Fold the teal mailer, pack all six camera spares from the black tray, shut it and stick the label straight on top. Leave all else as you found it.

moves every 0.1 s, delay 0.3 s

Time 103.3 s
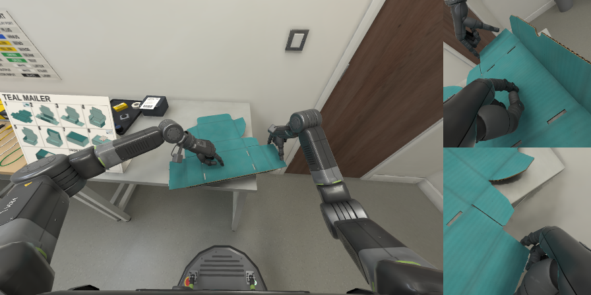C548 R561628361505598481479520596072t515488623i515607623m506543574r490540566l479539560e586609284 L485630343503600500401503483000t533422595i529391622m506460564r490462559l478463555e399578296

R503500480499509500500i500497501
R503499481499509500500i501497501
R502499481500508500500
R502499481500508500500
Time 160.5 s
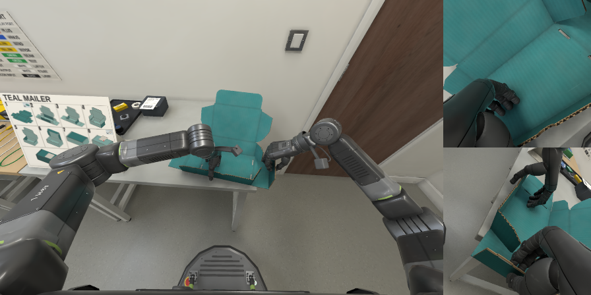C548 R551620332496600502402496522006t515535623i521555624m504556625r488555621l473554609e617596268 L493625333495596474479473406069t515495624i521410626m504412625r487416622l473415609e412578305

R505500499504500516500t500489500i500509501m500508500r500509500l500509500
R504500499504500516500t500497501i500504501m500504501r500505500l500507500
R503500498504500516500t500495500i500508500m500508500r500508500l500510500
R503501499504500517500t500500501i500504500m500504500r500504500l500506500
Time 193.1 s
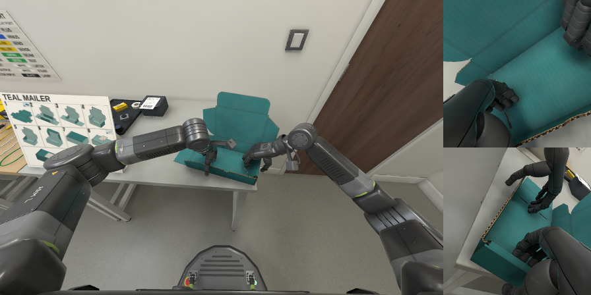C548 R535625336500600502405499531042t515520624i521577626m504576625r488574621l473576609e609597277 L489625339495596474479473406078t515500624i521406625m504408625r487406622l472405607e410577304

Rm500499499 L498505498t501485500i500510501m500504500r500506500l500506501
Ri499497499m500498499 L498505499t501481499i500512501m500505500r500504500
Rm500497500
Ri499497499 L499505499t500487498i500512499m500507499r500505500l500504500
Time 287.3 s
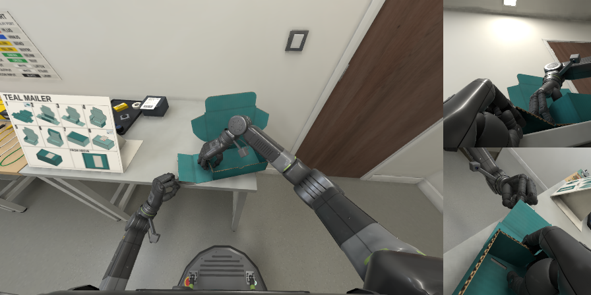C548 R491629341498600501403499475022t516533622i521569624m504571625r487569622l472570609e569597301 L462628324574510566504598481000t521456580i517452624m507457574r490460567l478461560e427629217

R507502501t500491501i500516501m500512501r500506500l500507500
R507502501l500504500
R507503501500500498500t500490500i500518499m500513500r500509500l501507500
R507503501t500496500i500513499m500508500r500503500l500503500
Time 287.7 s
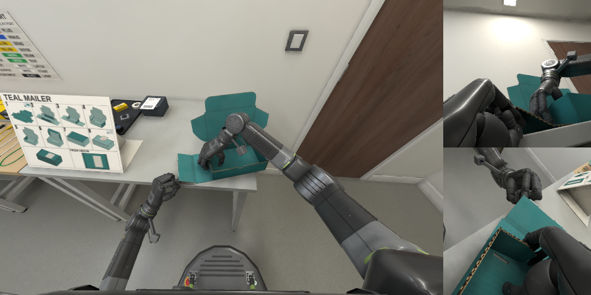C548 R493628341504600503403504475043t515521624i521578624m504579624r487575622l472577609e569596302 L462628324574510566504598481000t521456580i517452624m507457574r490460567l478461560e427629217

R506503501500500498500t500492499i500515498m500511499r500507500l500507500 Li500499500
R506502501500500498500t500495500i500509499m500509500l500506500
R505502501t500490500i500502501m500513500r500510500l500508498
Rt500487500i500502501m500517499r500513500l500509496 Li499497501
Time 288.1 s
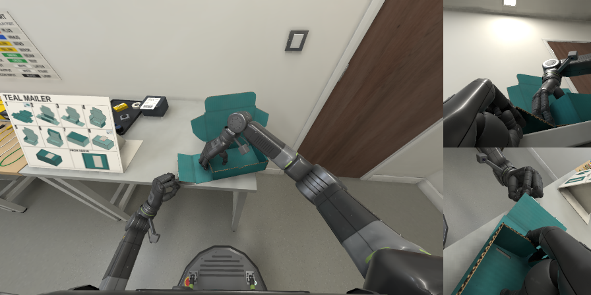C548 R495628342505600503403506475064t515512625i521593625m504590625r487583622l473584609e571596302 L462628324574510566504598481000t521456580i517453624m507457574r490460567l478461560e427629217

R502502500t500488500i500500501m500519499r500511500l500511495 Li499497501
Rm500517499l500512495
R501503500499500501500l499506497
R502503500499500504500m500505500l499500500
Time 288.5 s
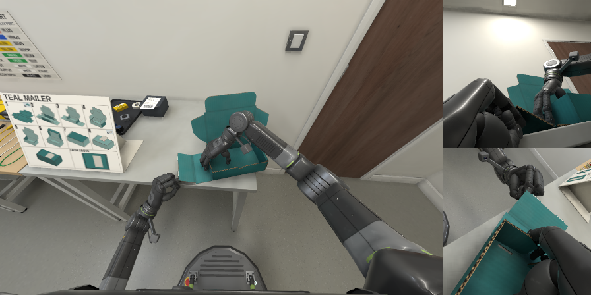C548 R497628342506600503403506476087t515499625i521601625m504601624r487596622l473593608e571595302 L462628324574510566504598481000t521456580i517451625m507457574r490460567l478461560e427629217

R503503500498500508500m499500501
R504502500498500510500i501499501m499496502
R504501501497500511500m500494502e509507493 Li501504499
R504499501497500511500m500494501l500499500
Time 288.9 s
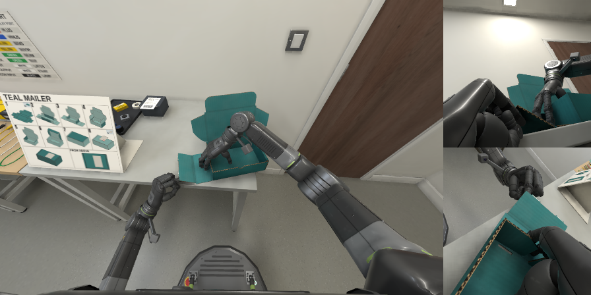C548 R497628342503600502403504475096t515494624i521601625m504614623r487599622l473599605e572596301 L462628324574510566504598481000t521456580i517450625m507457574r490460567l478461560e427629217

R504500501497501511500i499500500m500492500 Li500502500
R504501501497501511500i500501500m500493500
R504502501497500509500m500495500
R504503501498500508500t500506501i500498500m500499500r500498499 L501500501
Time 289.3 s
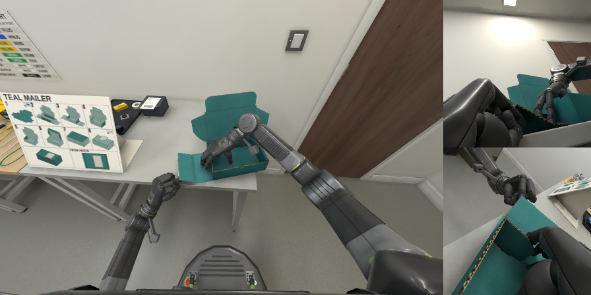C548 R497628342489599499404489475096t515493624i521601626m504608625r487599622l473598606e575599299 L462628324574510566504598481000t521456580i517452624m507457574r490460567l478461560e427629217

R503504500t500509502i500496501
R502505500499500503500
Rm500500501
Rt501509502i500501500m500499501
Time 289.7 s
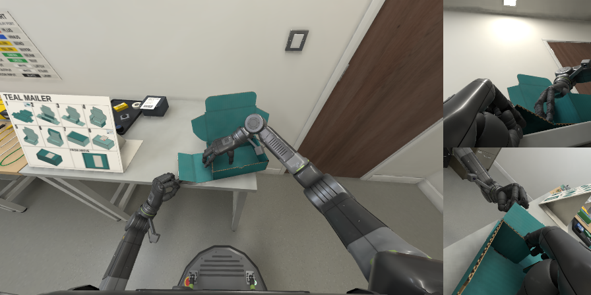C548 R498626343477597497406477476092t515493624i521599626m504602625r487598622l473594607e577601297 L462628324574510566504598481000t521456580i517454624m507457574r490460567l478461560e427629217

Rt500510501
Ri500500499 L502499501
Ri500499500r500503500l499505498 L504498503
Rm500499500 L506497504
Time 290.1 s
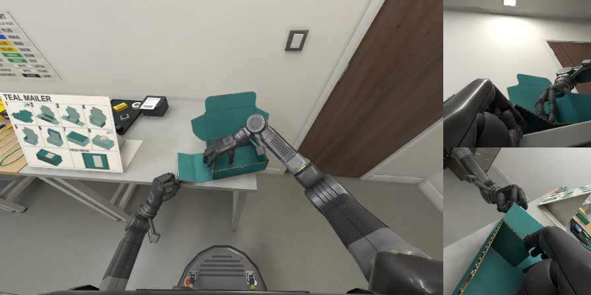C548 R498626343477597496406477476089t515495625i521596627m504602626r487597621l473594607e577601297 L462628324574510566504598481000t521456580i517454624m507457574r490460567l478461560e427629217

Rt501511502i500499500m500498500 L507497505
Rt501512502i500498500r500497500l500499500 L508495505e498500502
Rt501514502i500498500m500498500l500499500 L508492505e495499502
Ri500498500r500501500l500501500 L507489504e494499501
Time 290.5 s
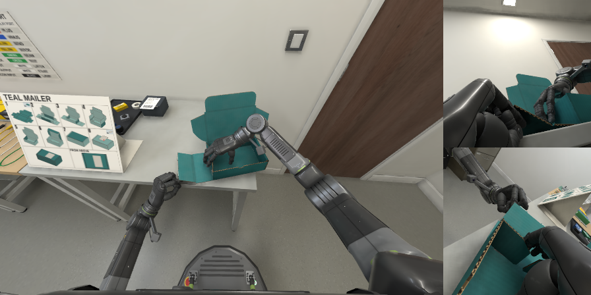C548 R498626343478597496406477476088t515496625i521596627m504601626r487600621l473598606e577601297 L463627325574510566504598481000t521456580i517454624m507457574r490460567l478461560e427630217

Ri500499500r500499500l500499501 L507486503e496499500
R498506499499500503500t500511501r500498500 L507485502
R498505499498500504500t500508501i500502500m500501500r500501500l500502499 L507485502
R499505499498500505500t500505501i500503500l499501499 L507486502
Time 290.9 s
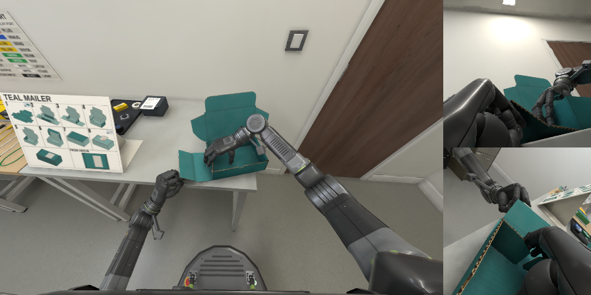C548 R498626343478597496405477476085t515496625i521593627m504599626r487598621l473598605e577601297 L466624326574510566504598481000t521456580i518454624m507457574r490460567l478461560e426629218

R500505499t500503500i500503499 L508487503i499497501
R500505499499500505500t500503500m500501499 L510488503i499496501
R501505500498500505500t500505501i500500499 L511489504
R501505500498500505500t500505501 L512490504i499495501
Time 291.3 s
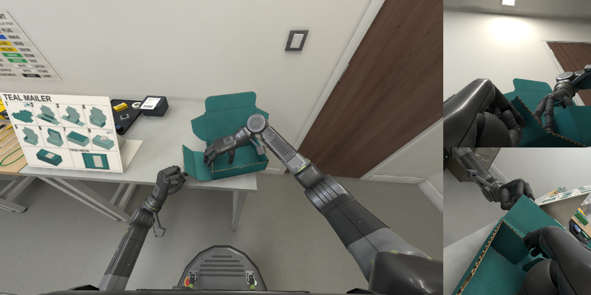C548 R498625343476597496406475477085t515497625i521595627m504599626r487599621l473599605e577601297 L469619327574510566504598481000t521456580i518455624m507457574r490460567l478461560e425629218

R501505500498500505500t500503501 L512490504
R501505500498500505500t500502500i500501500 L511492503
R501505500t500501500i500502500 L508494503
R501506500499499503500 L506496502i499494502
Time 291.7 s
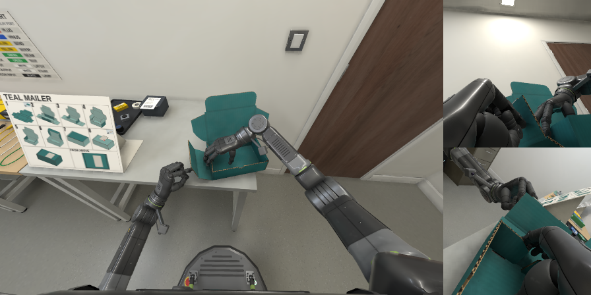C548 R498625343472596495407471477087t515496625i521596626m504600625r487599621l473596607e578602296 L473614328574510566504598481000t521456580i518454624m507457574r490460567l478461560e426630219

R500506499
Rt500500501 Li499494502
Rm500501500
hold
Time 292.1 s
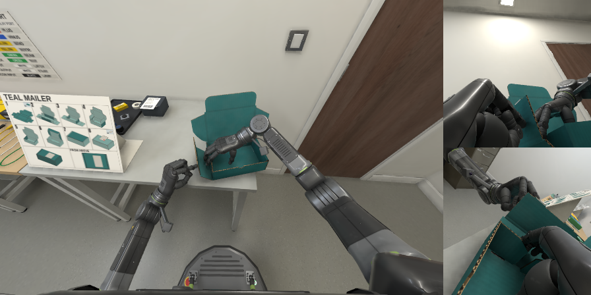C548 R498625343469595494408469477088t515496624i521598626m504600625r487599621l473596607e578602295 L476612329574510566504598481000t521456580i517453624m507457574r490460567l478461560e427630220

R501506500t500504500i500498500m500499500 Li500499500
Rt500508501i500496501m500498501
R502506500499500503500t501514501i500495501m500497501r500495500l500499500 L502499501i500499500
R502505500498500505500 L504498502
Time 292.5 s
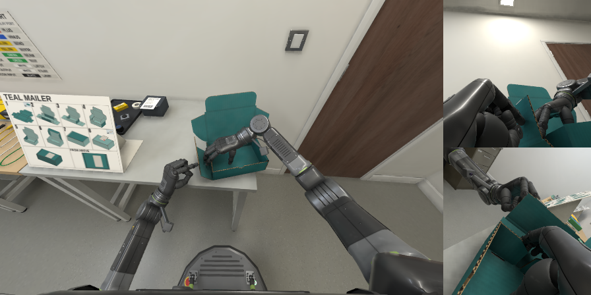C548 R498625343469595494408468476089t515495625i521598626m504601625r487599621l473596607e578602295 L476612329574510566504598481000t521456580i517449626m507457574r490460567l478461560e427630220

R501504500497500508500t500510501m500499500 L506496502i500501500
R501503500497500510500t500504500i500501500m500501500 L507495502i500502500
R502502500497500510500t500500499 L508495502
R502502500498500510500t500497500i500503500r500505500l499508497 L508495503i500502499
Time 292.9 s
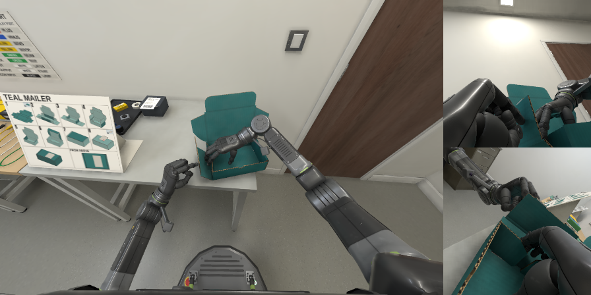C548 R499624343466594493409466477079t515502626i521594626m504598626r487595621l473593608e578603295 L477611329574510566504598481000t521456580i517448625m507457574r490460567l478461560e427630220

R502502500498500510500t500496500i500503499 L509495503i500503499
R502502500497500509500t500495500m500500499 L509495502
R503502500497500509500 L510496502i500499500e500500503
R503502500497500509500t500495499i500501500 L510497503i500499500e498500504
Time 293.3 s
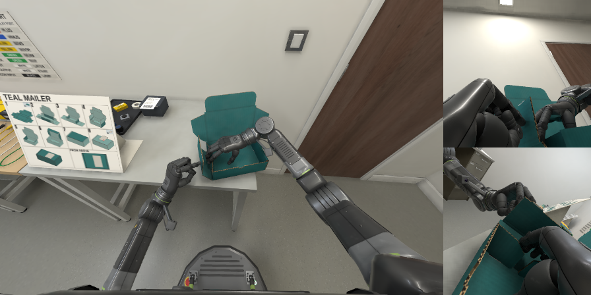C548 R499623343457590491413456478081t515502625i521596626m504599626r487596621l473593608e578605293 L479610329574510566504598481000t521456580i517451625m507457574r490460567l478461560e428630221

R503503500498500508500 L510497503e499501505
R502503500498500507500m500501500 L510498503e502501504
L509498503e503501503
R500504500499500503500t500493499i500501500 L508498503
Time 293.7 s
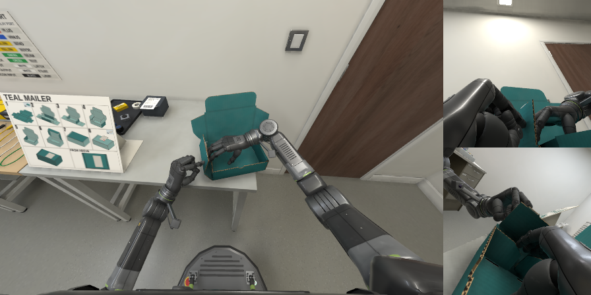C548 R500622343446584488419445480083t515500625i521599625m504599625r487599621l473598605e578607291 L484608330574510566504598481000t521456580i518455624m507457574r490460567l478461560e428631223

Rt500492499 L506498502
Rt500491498 L505498502
Rt500490498 L504499501i499497501
Rt500489497 Li499496501
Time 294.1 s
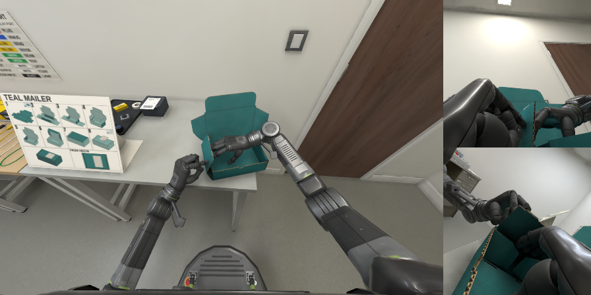C548 R500622343442581488422441480084t515500625i521599626m504599625r487599621l473598605e578608290 L487607331574510566504598481000t521457580i518455623m507457574r490460567l478461560e429631224

Rt500488497
Rt500487497 Li499496501
Rt500486497 Li499495501
R500505499t500486497m500502500
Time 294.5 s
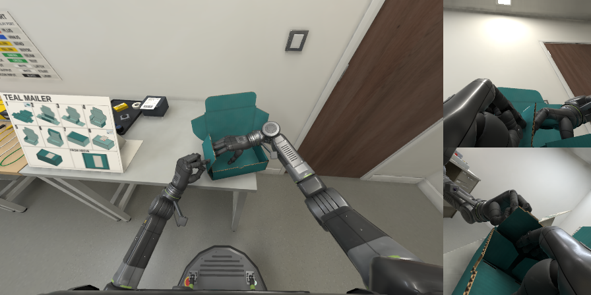C548 R500622343442581488422441480085t515499625i521600626m504598625r487599621l473598605e578608290 L488607331574510566504598481000t521457580i518455624m507457574r490460567l478461560e430631225

Rt500485496m500503500 L502500501
Rt500484496 Li499494502
Rt500484495m501504500
Rt500483495 Li499494502
Rm501505500
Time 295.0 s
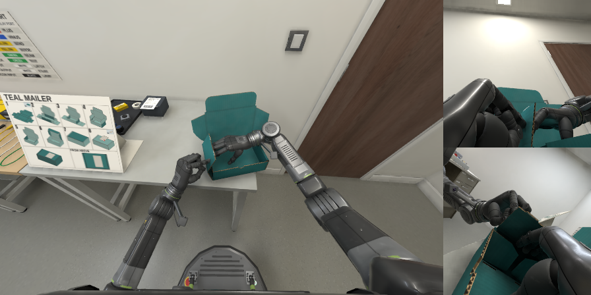C548 R500621343442580488422441480085t515498625i521600626m504597626r487599621l473598605e578608290 L488607331574510566504598481000t521456580i517454624m507457574r490460567l478461560e430631225

Rt500484495m500505499
Li500499500
Rt501484495m500505499
Rt501483494m500506499
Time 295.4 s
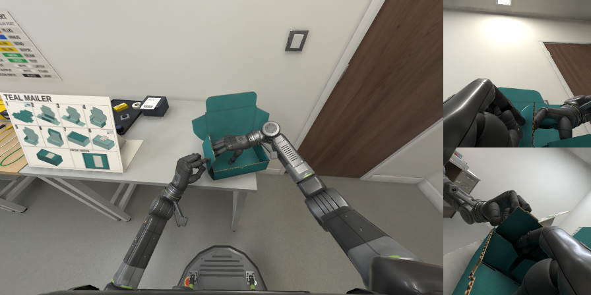C548 R500621343442581488422441480088t515496625i521600626m504598626r487599621l473598605e578608290 L488607331574510566504598481000t521456580i517449626m507457574r490460567l478461560e430631225

L501500501i500499500
Rm500507499 L497501500i500501500
L493502499
Rt501483495m500506499 L488503498i500502499
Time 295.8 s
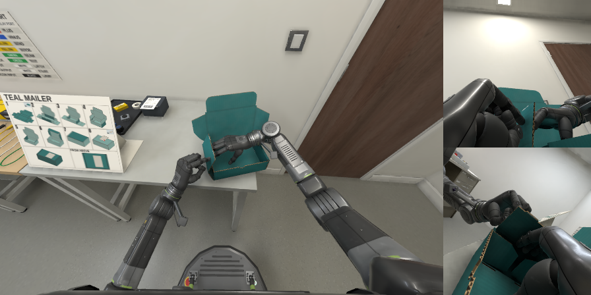C548 R500621343442581488422441480088t515496625i521600626m504598626r487599621l473598605e578608290 L488607331574509566504598481000t521456580i517448625m507457574r490460567l478461560e430631225

Rm500502499 L486503498i500502499
Rt501485495m500497500 L484504498i500502499
Rt501486495m500495501 L485504498i500499501
Rt502487495 L485505498i501504499
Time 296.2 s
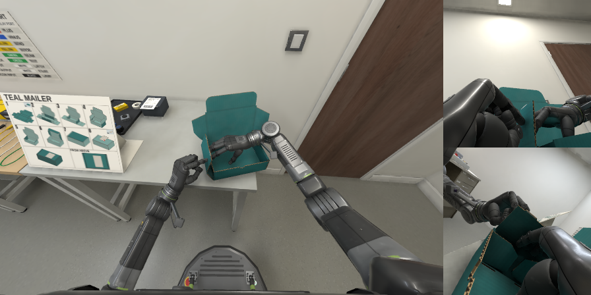C548 R500621343442581488422441480093t515494624i521600626m504604625r487599621l473598605e578608291 L484608330574510566504598481000t521456580i517450625m507457574r490460567l478461560e427631223

Rt502488496 L486505498
Rt500489496 L487506497i501505499
Rt502489497 L487506496
Rt498489496 L487507496
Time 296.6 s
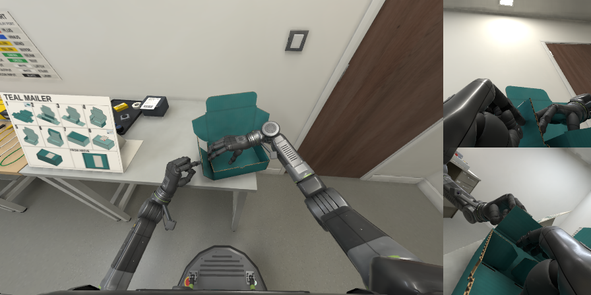C548 R500621343442581488422441480091t515494624i521600626m504600626r487599621l473598605e578608290 L477610329574510566504598481000t521456580i518452624m507457574r490460567l478461560e424629221

R501505500499500500500t503488496 L487506497i499499500
R502502500499500499500t498489496 L487504499
R502497500500500497500t502489497 L487501501500501501500
R503493500501500495500 L486499503499504504500
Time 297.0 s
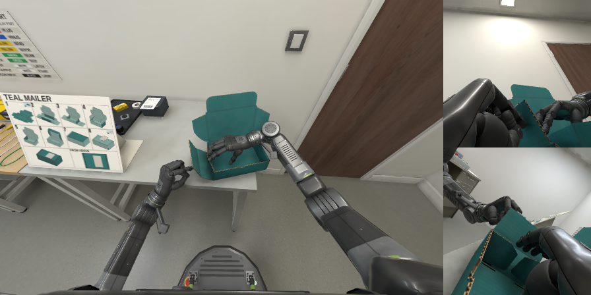C548 R500621343442581488422441480091t514494623i521599626m504599626r487599621l473598605e578608290 L472613327574510566504598481000t521456580i518455624m507457574r490460567l478461560e422628219

R503491501501500493500t502501501i500498500m500498500r500499500l499500500 L485496504499507508500
R506493501502500492500t500513504m500499500 L484494505499511511500
R510497501502500491500t499511504i500499500m500499500r500497500l500498501 L483492506498514513500
R515499501503500489500t499510502i500496500m500496500r500495500l500498501 L485492507498515514500
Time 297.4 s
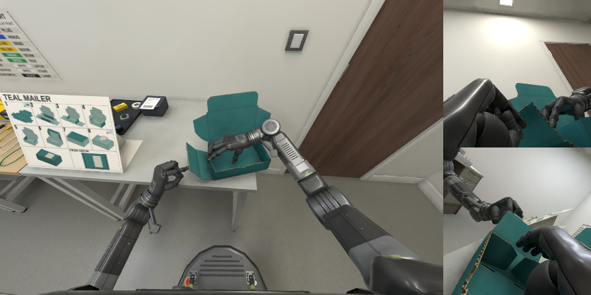C548 R501620343447584489419445479096t516484621i521599626m504599626r487599621l473598605e578607291 L467613327576513564500598480000t521457580i518455623m507457574r490460567l478461560e417627219

R520501502503500488500m500493500r500494500l500496502 L487492507498515515500e459474530
R523501502503500487500i500496500m500496500r500494500l500496502 L490492506499513513500e468477527
R525502501503500486500t500505500i500495500m500495500r500494500l500496502 L492493504499510510500
R523502501503500486500t500509500i500497500m500495500r500494500l500496501 L496496502499506506500
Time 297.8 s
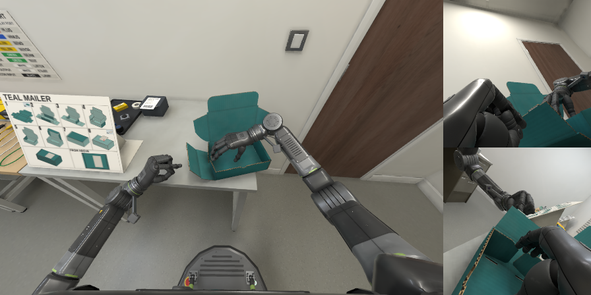C548 R507619344461592492411460478081t515499625i521594626m504595626r487594621l473595607e583602293 L460611329583530546476595480000t521457580i518455623m507457574r490460567l478461560e396616231

R522502502504500485500t500510500i500495500m500493500r500494500l500495501
R519503502504500484500t500503500r500495500l500495500
R517503502504500483500t500502500i500494500m500495500r500495500l500494500
R515506502504500482500t500502500i500491500m500495500r500495500l500495500 L500499499
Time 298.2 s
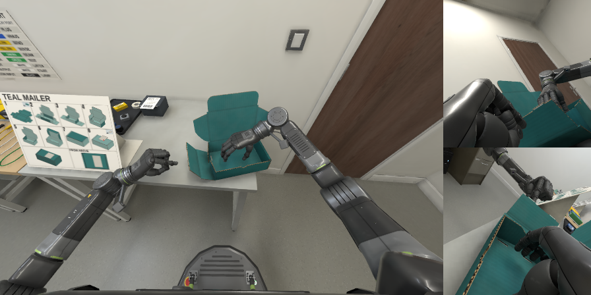C548 R517621345479598496405479476067t515507625i521590626m504588626r487586621l473588609e588598294 L458609330584539537465592482000t521457580i518455623m507457574r490460567l478461560e389611237

R513506503504500483500i500496500m500495500
R511507503503500486500t500502500i500496500m500496500
R508507502502500490500t500503500
R505507500501500494500
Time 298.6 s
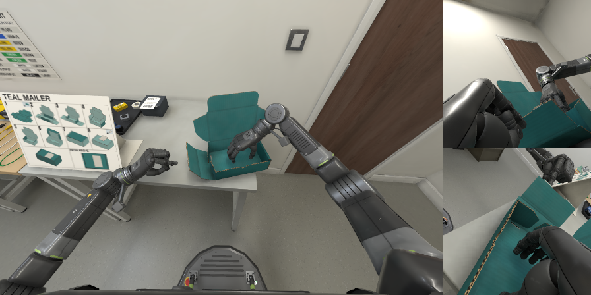C548 R524623346503600502403503476057t515510625i521581626m504582626r487581621l473582609e589593297 L457609330584539538465592482000t521457580i518455623m507457574r490460567l478461560e389611237

R502506499t500500499
R500506499t500505499i500496499m500498499
R500506499t500502500i500499500m499500500
R501506500i500501500e502499499
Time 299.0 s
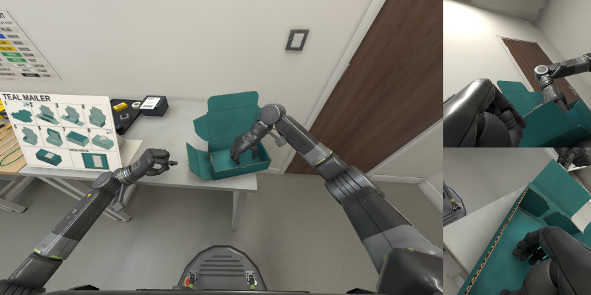C548 R526626347513599504404513476052t515512625i521580626m504580626r487580621l473582609e589592298 L457609330584539538465592482000t521457580i518455623m507457574r490460567l478461560e389611237

R501506499m500501500
R501507499
R501508499i500503500
Ri501505501
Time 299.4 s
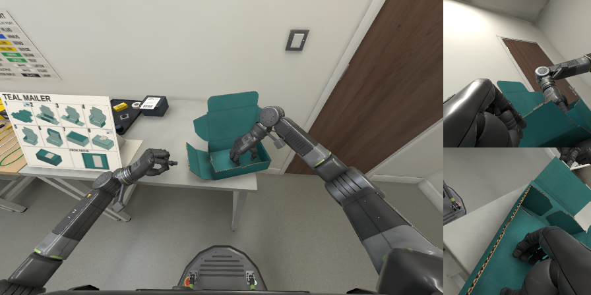C548 R526627347512599504404513476048t515514625i521577625m504578625r487580621l473582609e589592298 L457609330584539538466592482000t521457580i518455623m507457574r490460567l478461560e389611237

Rm500502501
Ri500507501m500503501
hold
Ri500508501
Ri500509501m499503501 Lt500499502i499495502m500500501
